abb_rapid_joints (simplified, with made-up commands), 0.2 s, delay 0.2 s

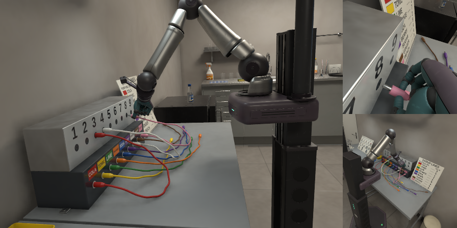R joints 17 43 24 106 94 -55 -8, 572 -108 155, 43 -5 -90, -11 -99 0, 2, tips 18 34 106, 18 58 108, 6 45 63, -10 43 56, -22 42 51. Torso joints 805. Base. Camera 319 1025 416, 7 -97 -21, -100 -6 -7
MoveAbsJ [16.9,43.1,24.3,106.0,94.0,-55.4,-7.8], v10, fine, tool0;
g_MoveTo 2.4;
Set_thumb [18.1,34.2,105.6];
Set_index [18.3,58.1,107.7];
Set_middle [6.2,45.0,63.0];
Set_ring [-10.1,42.6,55.9];
Set_little [-22.0,42.1,51.0];
Set_torso [804.9];
Set_base [0.0,0.0,0.0];

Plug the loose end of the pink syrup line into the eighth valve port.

MoveAbsJ [16.8,43.7,24.4,104.3,94.7,-55.7,-9.1], v40, fine, tool0;
g_MoveTo 0.0;
Set_thumb [19.9,49.7,97.0];
Set_index [22.3,41.3,97.3];
Set_middle [6.2,44.3,62.9];
Set_ring [-10.6,42.1,56.4];
Set_little [-21.6,42.1,51.0];
